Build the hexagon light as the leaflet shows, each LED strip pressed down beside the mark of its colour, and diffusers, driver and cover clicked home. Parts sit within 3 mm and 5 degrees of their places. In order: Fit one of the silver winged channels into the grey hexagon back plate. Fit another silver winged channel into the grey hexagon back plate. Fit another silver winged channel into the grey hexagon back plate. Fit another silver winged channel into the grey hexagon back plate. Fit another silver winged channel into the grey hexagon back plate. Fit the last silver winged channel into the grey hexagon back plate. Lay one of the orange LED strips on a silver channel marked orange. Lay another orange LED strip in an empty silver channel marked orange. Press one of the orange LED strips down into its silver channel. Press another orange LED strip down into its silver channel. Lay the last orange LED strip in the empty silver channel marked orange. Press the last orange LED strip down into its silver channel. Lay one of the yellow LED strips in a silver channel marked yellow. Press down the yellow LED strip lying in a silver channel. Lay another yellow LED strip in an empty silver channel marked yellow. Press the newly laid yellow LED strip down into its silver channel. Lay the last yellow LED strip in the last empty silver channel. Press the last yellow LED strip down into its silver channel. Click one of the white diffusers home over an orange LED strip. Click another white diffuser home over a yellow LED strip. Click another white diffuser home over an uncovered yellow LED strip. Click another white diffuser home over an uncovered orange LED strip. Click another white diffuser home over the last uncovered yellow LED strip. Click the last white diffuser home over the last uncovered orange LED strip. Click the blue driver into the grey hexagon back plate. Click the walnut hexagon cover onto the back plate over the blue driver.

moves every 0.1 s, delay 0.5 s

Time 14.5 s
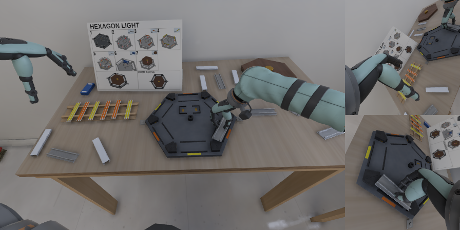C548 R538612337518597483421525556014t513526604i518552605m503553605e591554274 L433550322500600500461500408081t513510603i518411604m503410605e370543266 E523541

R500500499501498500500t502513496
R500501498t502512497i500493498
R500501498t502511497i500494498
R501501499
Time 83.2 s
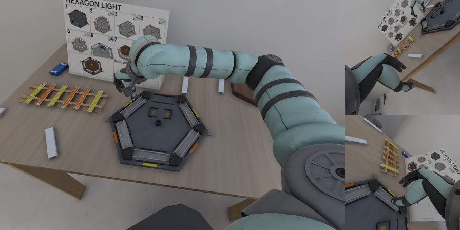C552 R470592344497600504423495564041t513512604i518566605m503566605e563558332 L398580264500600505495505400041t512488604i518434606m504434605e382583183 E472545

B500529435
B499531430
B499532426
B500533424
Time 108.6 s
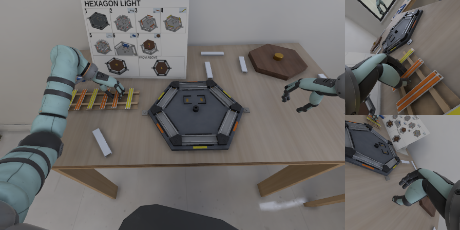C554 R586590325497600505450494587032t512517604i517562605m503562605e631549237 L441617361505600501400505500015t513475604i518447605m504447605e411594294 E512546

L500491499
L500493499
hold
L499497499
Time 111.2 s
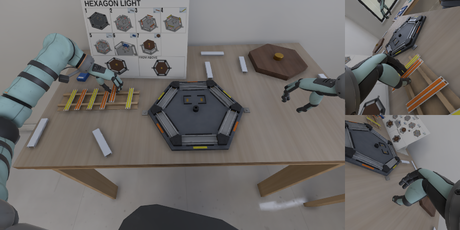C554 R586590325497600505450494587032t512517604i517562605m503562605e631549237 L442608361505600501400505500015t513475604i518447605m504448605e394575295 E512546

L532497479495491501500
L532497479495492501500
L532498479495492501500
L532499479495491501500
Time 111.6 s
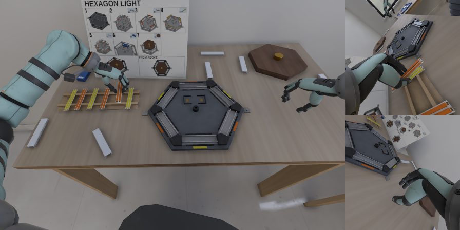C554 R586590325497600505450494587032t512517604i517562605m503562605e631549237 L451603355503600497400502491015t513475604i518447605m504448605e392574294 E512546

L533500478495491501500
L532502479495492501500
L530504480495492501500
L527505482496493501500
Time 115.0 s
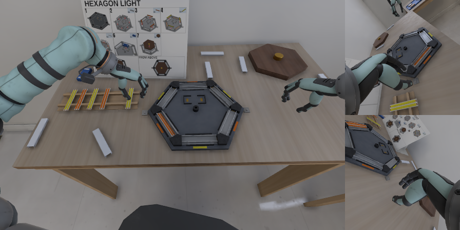C554 R586590325497600505450494587032t512517604i517562605m503562605e631549237 L465595342499599486404496473031t513482605i518438605m504438605e390567295 E512546

L467507515504507500500t500501500i500499500m500499500
L473508512504506501500t500506500i500494500m500495500
L479509509503504501500t500501500i500499500m500501500
L486509506502503500500t500506500i500494500m500495500
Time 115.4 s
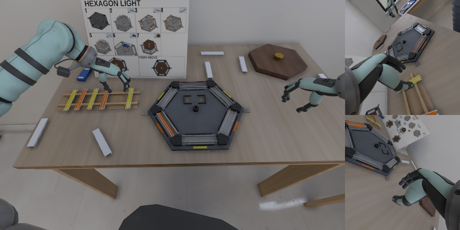C554 R586590325497600505450494587032t512517604i517562605m503562605e631549237 L448596350499600492401498486039t512486605i518435605m504434605e387566292 E512546

L491509504t500505500m500495500
L495508502501501501500m500495500
L498506500
L500503499
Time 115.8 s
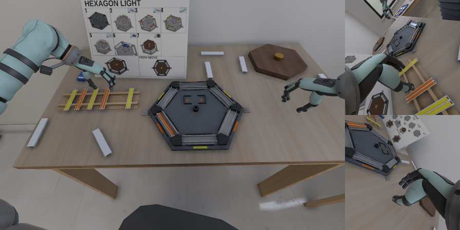C554 R586590325497600505450494587032t512517604i517562605m503562605e631549237 L434599357500600498400500497047t512490605i518431605m503430605e388567292 E512546

L500501499
hold
hold
hold
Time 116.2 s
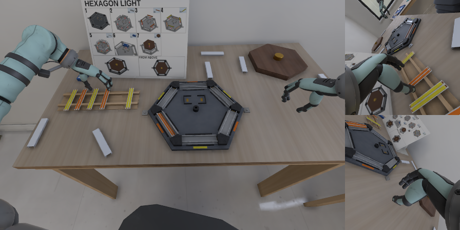C554 R586590325497600505450494587032t512517604i517562605m503562605e631549237 L429604360500600500400500500058t512496605i518425605m503425605e389568293 E512546

Lt500501500i499498500m500502500
Lt500505500i498495500m500514495
Lt501509500i497490500m501529482
Lt500512499i496489499m501535464
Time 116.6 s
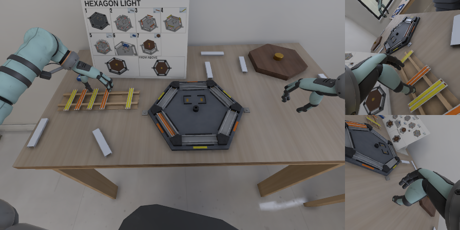C554 R586590325497600505450494587032t512517604i517562605m503562605e631549237 L429605360500600500400500500059t512496605i518425605m503424605e389569293 E512546

Lt501509498i497492498m501524464
Lt500505499
hold
Lt500501500m501501497
hold
Lm500500499
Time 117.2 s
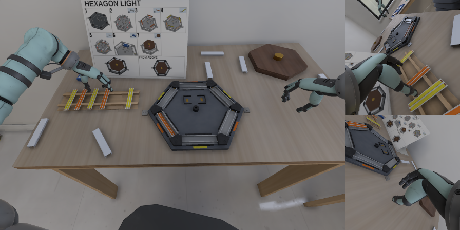C554 R586590325497600505450494587032t512517604i517562605m503562605e631549237 L429605360500600500400500500059t513505605i515415605m504453587e389569292 E512546

hold
Rt507503501i501505500m501502501
Rt528516497i501519499m500514503
Rt542533486i503542489m500532501
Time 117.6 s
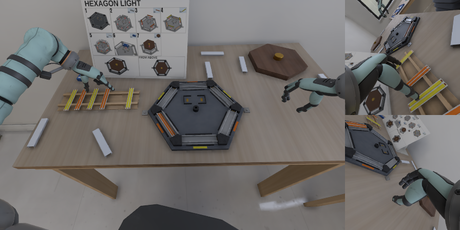C554 R586590325497600505450494587032t512517604i517562605m503562605e631549237 L429605360500600500400500500060t513510603i513411604m505464563e389569292 E512546

Rt538548471i504548480m500556486
Rt513554462m501548483
Rt492542469m501529485
Rt491522483i501506494
Rt494508493i499498502m500500499
Rt497494504i494477517m499479510
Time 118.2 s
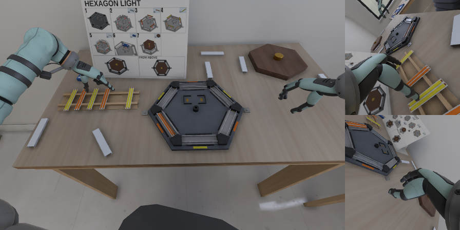C554 R586590325497600505450494587037t538530602i519582604m503576608e631549237 L429605360500600500400500500061t513511603i513411604m505463563e389569292 E512546

Rt492481510i492447523m499436508
Rt483468510i495432515m501422481
Rt473461500i498448504m502440461
Rt477469495m502473467
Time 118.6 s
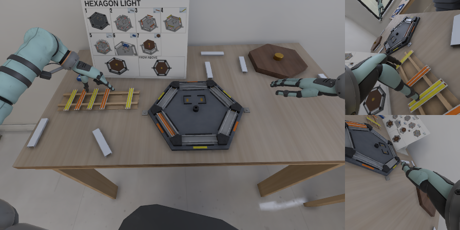C554 R586590325497600505450494587024t551583565i522616586m504623592e631549237 L429605360500600500400500500061t513511603i513411604m505463563e389569292 E512546

Rt486482495i499492498m501494486
Ri500497499m500498494
Rt497497499i500496499m500499495 Lt500498501i500502501
Rm500500496
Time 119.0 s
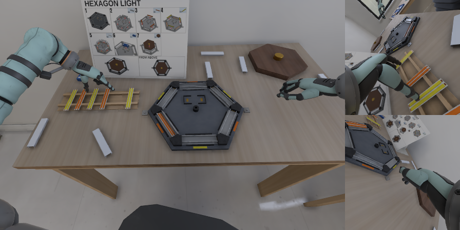C554 R586590325497600505450494587000t542568573i514571608m503563600e631549237 L429605360500600500400500500061t513511603i513411604m505463563e389569292 E512546

Rt498498499i500496499 L500500499t500499500i500504501
Ri500498500 L501502499t500495501i500504501
L501504499t500494501i500505501
L501506499t500491498i500506497
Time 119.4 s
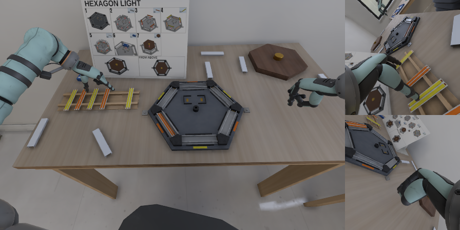C554 R586590325497600505450494587000t520539568i514544605m505537566e631549237 L429605360500600500400500500061t513511603i513411604m505463563e389569292 E512546

Ri500501500 L501507498t500490493i500507495
L500507498t500491491i500509488
L500507499i500510488
Ri500501500 L500506499i500510491
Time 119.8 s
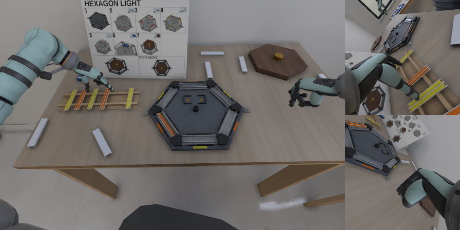C554 R586590325497600505450494587000t518537568i514540605m505537562e631549237 L429606360500600500400500500057t513509604i513415605m505463563e389570293 E512546

L500505498i500504496
Ri499503501 L500504498i500503499
L500503499i500505500
L500502499t499503489
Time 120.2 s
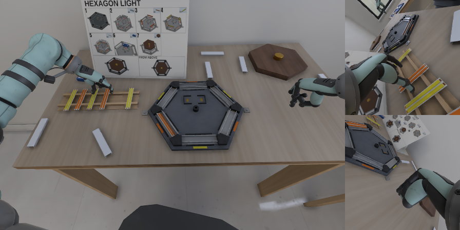C554 R586590325497600505450494587000t518537567i515538604m505537562e631549237 L429610360500600500400500500034t509491603i513425600m505463562e390571292 E512546

Ri500501500 L500501499t500494493i500505500
Ri500501500 Lt501489495
Lt501491498i500500501
Ri500501501 Lt500500499i501504500m500500499
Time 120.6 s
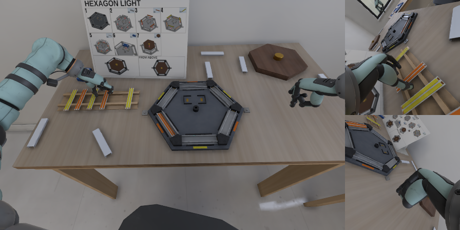C554 R586590325497600505450494587000t518537568i515538604m505537562e631549237 L429613360500600500400500500028t513489603i513434591m505463563e390573292 E512546

Lt500501500i500501500m501500500
Lt500499500
Ri499502501 L500499499
Lt500496500
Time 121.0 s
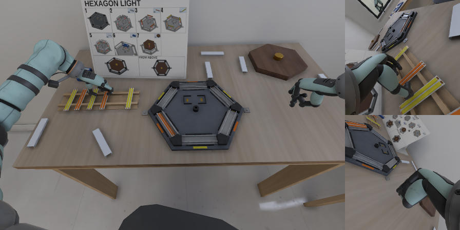C554 R586590325497600505450494587000t518537568i515538604m505537562e631549237 L429614360500600500400500500023t513487591i514439591m505463563e390574292 E512546

Lt500499499i500502499m499500500
Lt501500500i500501500
Lt500499500i500501500
Lt500498500i500501500m500500498
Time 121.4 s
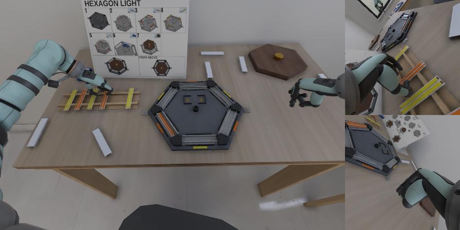C554 R586590325497600505450494587000t518537568i515539604m505537562e631549237 L429614360500600500400500500020t513485591i514441591m506463562e390574292 E512546

Li500499500m501500500
Lm500500501
Lm500500501
L500501499
L500503500
L500504500
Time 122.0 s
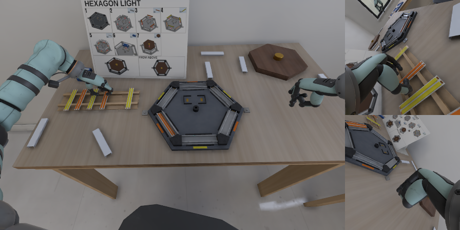C554 R586590325497600505450494587000t518537567i515540604m505537562e631549237 L429614360500600500400500500015t514481590i514442591m505463561e390574292 E512546

L500504500
L500504500
L500504499
L500503499
L500502499
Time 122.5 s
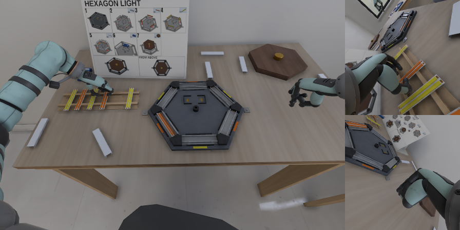C554 R586590325497600505450494587000t518537567i515540604m505537562e631549237 L429616360500600500400500500015t514480590i514441591m505463562e391574292 E512546

L500502499
L500501499
L500500499
hold
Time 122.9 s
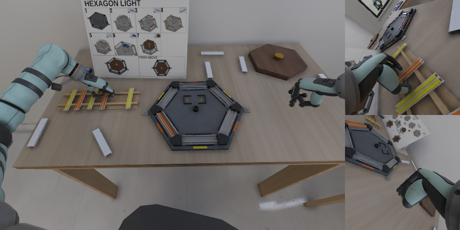C554 R586590325497600505450494587000t518537567i515540604m505537562e631549237 L429618360500600500400500500015t514480590i514441591m505463562e391575292 E512546

hold
Lt500499500i500501500
Lt501495500i501505500
hold
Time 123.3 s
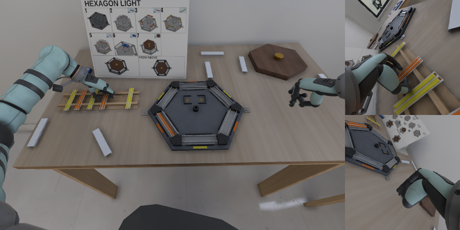C554 R586590325497600505450494587000t518537567i515540604m505537562e631549237 L429619361500600500400500500015t514480590i514441591m505463562e392576292 E512546

Li501505500
Li500505500
Lt500499500i500504500
Lt500501500i499500500
Lt500500499i500501499m500500499
Lt500498499i501503499m500500497
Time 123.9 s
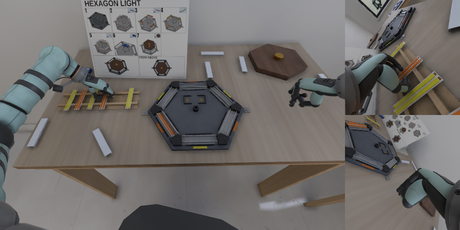C554 R586590325497600505450494587000t518537567i515540604m505537562e631549237 L429620361500600500400500500009t514476590i515445591m505463562e392576292 E512546

Lt500498499i501503499
Lt500497499i500504499m500500497
Lm500500498
Lt500499500i500501500m500500499
Lt500501500i501500500m500500501
Lt500502500i500499500m500500502
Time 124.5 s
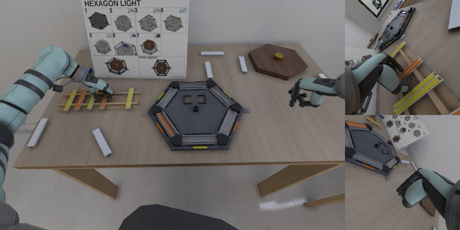C554 R586590325497600505450494587000t518537567i515540604m505537562e631549237 L429620361500600500400500500008t515476590i515448591m505463561e392576292 E512546

Lt500503500i500498499
Lt500503500i500497499
Li500497500
Lt500501500i500497500m500500501
Li499498501
L500497499m500500502
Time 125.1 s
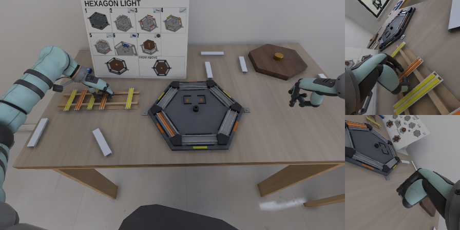C554 R586590325497600505450494587000t518537567i515540604m505537562e631549237 L429619361500600500400500500008t514476590i515448592m505463560e392576292 E512546

L500496499
Li500499500
hold
Lt500497501i500504500
Lt500495501i500505500
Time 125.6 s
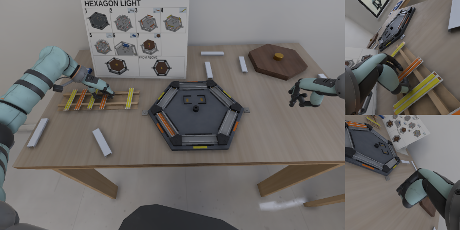C554 R586590325497600505450494587000t518537567i515540604m505537562e631549237 L429620361500600500400500500013t514479590i515444591m505463561e392576292 E512546

Li500505500
Lt500497500i501505500
Li501505500
Lt500502499i500501499
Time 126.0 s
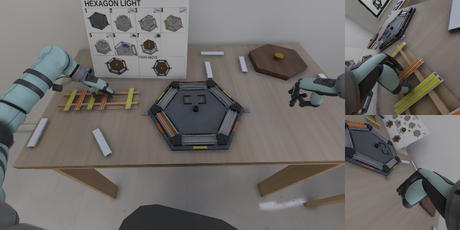C554 R586590325497600505450494587000t518537567i515540604m505537562e631549237 L429619361500600500400500500013t514479590i514443592m505463562e392576292 E512546

Lt500499498i500503498m500500498
Lt500497498m500500497
Lt501496499i501503499
Lm500500497
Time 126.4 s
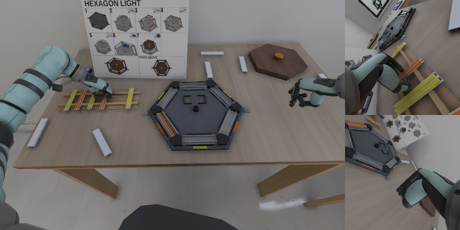C554 R586590325497600505450494587000t518537567i515540604m505537562e631549237 L429619361500600500400500500007t514475591i515448592m505463562e392576292 E512546

Li501504499m500500497
Lt500496498
Lm500500497
R499498499
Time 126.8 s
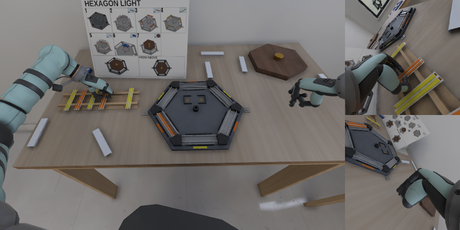C554 R586590325497600505450494587000t518537567i515540604m505537562e631549237 L429619361500600500400500500007t514476590i515449591m505463560e392576292 E512546

R496497499
R491496499
R482496500500499500500
R474497500
R465497500499498500500 L500498499
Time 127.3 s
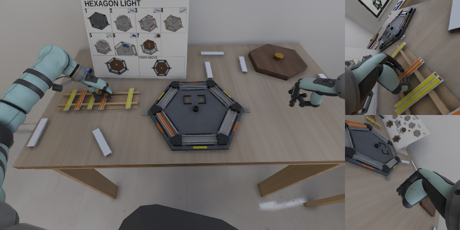C554 R586590325497600505450494587000t518537567i515540604m505537562e631549237 L429619361500600500400500500007t515475591i515449592m505463557e392576292 E512546

R458498499
R457499498500498499500
R457501497500497499500
R457501498 L500498498
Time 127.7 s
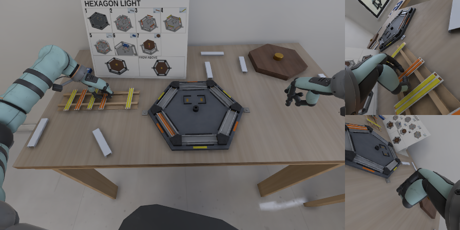C554 R582589325497600505450494586000t518537567i515540604m505537562e631549239 L429619361500600500400500500007t515475591i515449592m505463555e392576292 E512546

R457501498499498500500 L501497498
R457501497499497500500
R457502497
R456503497500498500500
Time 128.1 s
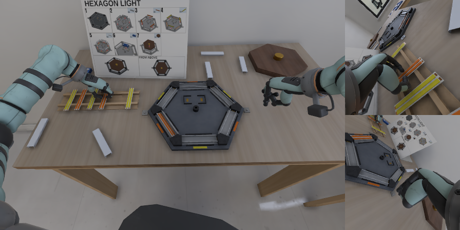C554 R565589325498600504448496585000t518537567i515540604m505537562e627552249 L429619361500600500400500500007t515475590i515449592m505463555e392576292 E512546

R455503498500497500500 L500497499
R456503499
R457503498500498500500
R457505497499498500500 L501498499
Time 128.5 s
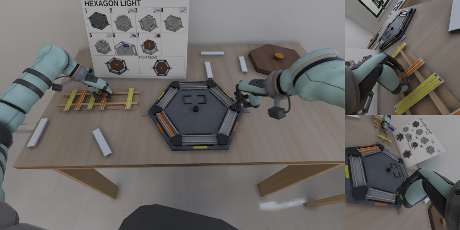C554 R545591325499600503444497583000t518537567i515540604m505537562e619555262 L429618360500600500400500500006t515475590i515449592m505463555e392576292 E512546

R458507498500498500500 L501497499t501497499i501505497m500499499
R459508499500498501500
R460510499500498501500
R464513498500498500500 L501497498
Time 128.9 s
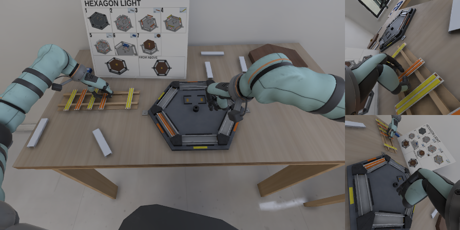C554 R525593324499600502442498581000t518537567i515540604m505537562e607558275 L429618360500600500400500500006t515475590i515449592m505463555e392576292 E512546

R469515498500498500500
R476516498
R484516499
R491513500500499501500
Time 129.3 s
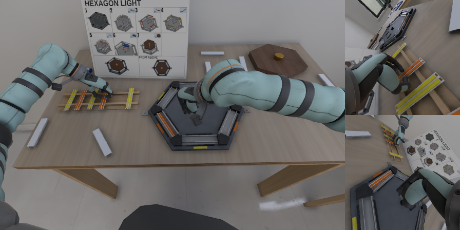C554 R506596324500600501439499580000t518537567i515540604m505537562e592560285 L430618360500600500400500500007t515475591i516449592m505462554e392575292 E512546

R496511499
R498508499 L500498499
R500505499501500500500
R501502499
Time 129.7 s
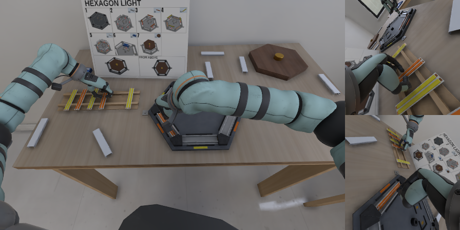C554 R491603324500600500437500578000t518537567i515540604m505537562e579565289 L430618360500600500400500500007t515476591i516449592m505462554e392575292 E512546

hold
hold
hold
hold
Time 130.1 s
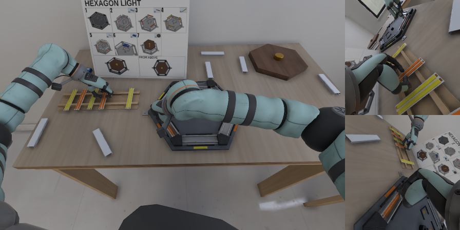C554 R488609324500600500437500577000t518537567i515540604m505537562e576568289 L430618360500600500400500500007t515476591i516449592m505462554e392575292 E512546

hold
L502497498
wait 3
R501501499
R501503499
